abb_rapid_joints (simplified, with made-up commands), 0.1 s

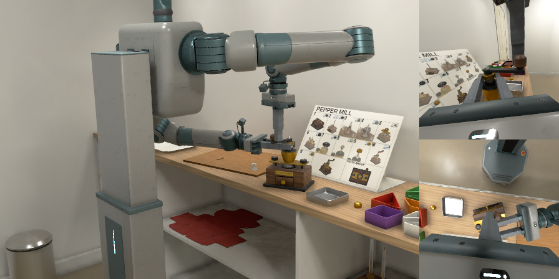R joints 93 36 -107 131 81 -77 -83, 440 -140 204, 0 0 -100, 2 100 0, 0. L joints 27 27 -68 105 99 1 116, 516 -127 160, 41 -91 0, -91 -41 0, 35. Torso joints 880. Base. Camera -842 -1400 607, 59 78 -22, 79 -61 -3
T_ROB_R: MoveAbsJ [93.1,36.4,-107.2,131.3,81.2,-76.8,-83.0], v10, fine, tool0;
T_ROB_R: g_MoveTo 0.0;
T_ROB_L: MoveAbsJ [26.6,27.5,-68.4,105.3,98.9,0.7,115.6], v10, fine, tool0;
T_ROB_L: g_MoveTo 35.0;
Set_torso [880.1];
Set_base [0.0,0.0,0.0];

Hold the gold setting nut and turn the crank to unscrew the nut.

T_ROB_R: MoveAbsJ [92.3,29.8,-105.7,128.5,82.0,-77.2,-79.2], v300, fine, tool0;
T_ROB_L: MoveAbsJ [26.8,27.5,-68.8,105.3,99.0,1.0,115.6], v20, fine, tool0;
T_ROB_L: g_MoveTo 19.9;
Set_base [-0.1,0.0,0.0];
